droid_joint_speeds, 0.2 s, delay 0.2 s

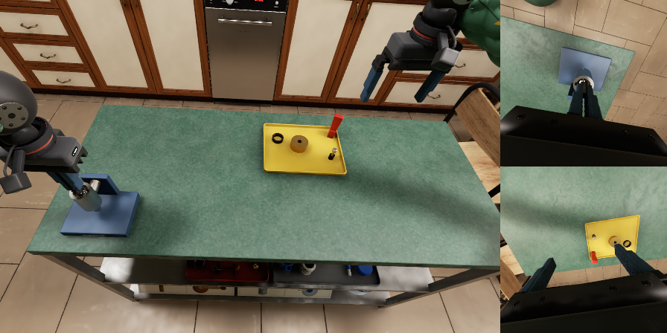R joints 92 40 -65 105 -81 115 -113, 722 -159 280, 0 0 -100, 0 100 0, 110. L joints 96 82 -81 119 98 -102 35, 595 500 157, 0 0 -100, 7 100 0, 6. Torso joints 450. Camera 301 181 619, 58 -7 -81, -5 -100 5

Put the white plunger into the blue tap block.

[0.00, 0.00, 0.00, -0.01, 0.00, 0.00, 0.00, 0.00, -0.02, 0.00, -0.01, 0.00, -0.02, 0.02, 0.00, 1.00, -0.001]
